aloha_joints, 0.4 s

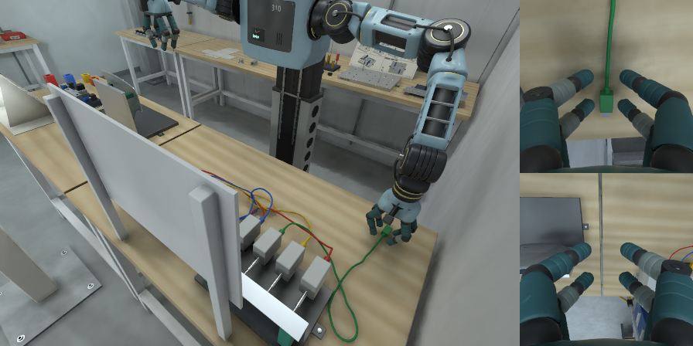R joints 113 56 -90 116 110 -102 -33, 397 -198 1149, 0 0 -100, -8 100 0, 29, tips 19 -23 131, 19 22 131, -19 23 131, -19 -23 131. L joints 27 90 -60 79 -83 58 -106, 341 598 831, 0 0 -100, -4 -100 0, 26, tips 19 21 131, 19 -21 131, -19 -21 131, -19 21 131. Torso joints 739. Base. Camera 872 618 1360, -59 -50 -64, -66 75 2
[0.473, 1.572, -1.048, 1.378, -1.447, 1.005, -1.846, 0.23, 0.019, 0.021, 0.131, 0.019, -0.021, 0.131, -0.019, -0.021, 0.131, -0.019, 0.021, 0.131, 1.979, 0.979, -1.565, 2.022, 1.928, -1.775, -0.567, 0.26, 0.019, -0.023, 0.131, 0.019, 0.022, 0.131, -0.019, 0.023, 0.131, -0.019, -0.023, 0.131, 0.739, 0.000, 0.000, 0.000]

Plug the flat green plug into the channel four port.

[0.459, 1.538, -1.058, 1.345, -1.456, 0.978, -1.856, 0.23, 0.019, 0.021, 0.131, 0.019, -0.021, 0.132, -0.019, -0.021, 0.131, -0.019, 0.021, 0.131, 1.979, 0.980, -1.565, 2.022, 1.928, -1.775, -0.567, 0.26, 0.019, -0.023, 0.131, 0.019, 0.023, 0.131, -0.019, 0.022, 0.131, -0.019, -0.023, 0.131, 0.739, 0.000, 0.000, -0.001]
